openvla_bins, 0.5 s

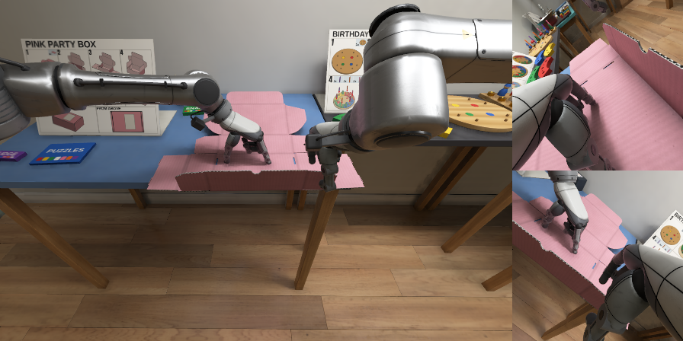R 126 5 451, 0 72 70, -11 -69 71, 33, tips 14 17 124, 16 84 125, 7 47 81, -11 43 71. L -23 -27 623, 0 75 66, -100 3 -3, 72, tips 9 9 132, 16 -110 135, 7 -47 81, -11 -43 72. Base. Head 0 41. Camera 1206, 0 -75 -66

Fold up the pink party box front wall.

158 135 119 120 124 124 80 128 128 128 128 128 128 128 128 128 128 128 128 128 128 128 128 128 128 141 128 128 128 128 128 128 128 128 128 128 128 128 128 128 128 128 128
